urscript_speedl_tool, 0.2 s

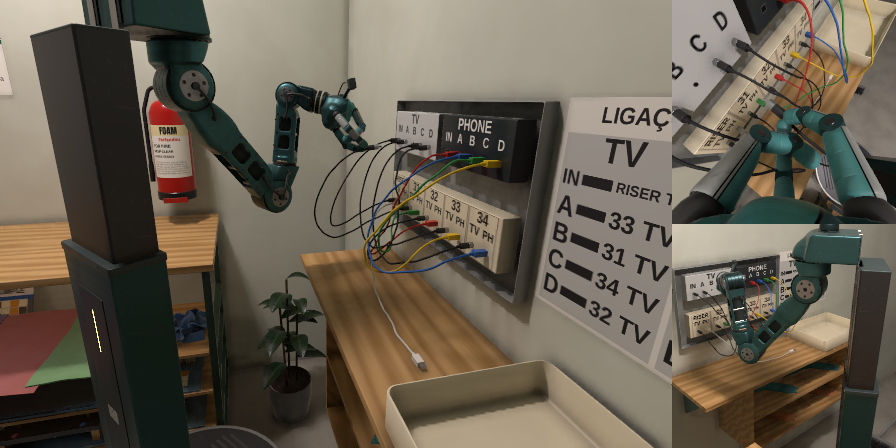R 73 106 1011, 60 65 -47, -80 48 -37, 14, tips 0 30 106, 7 4 150, -7 4 150. Base. Camera 493, 0 30 95, 100 -1 0

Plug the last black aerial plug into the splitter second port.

speedl(in_tool([-0.083, -0.193, 0.050, 0.29, -0.62, 0.24]), a=5)
rq_move(255)
set_thumb([0.000, 0.000, 0.000])
set_index([0.000, 0.000, 0.000])
set_middle([0.000, 0.000, 0.000])
set_base([0.000, 0.000, 0.00])
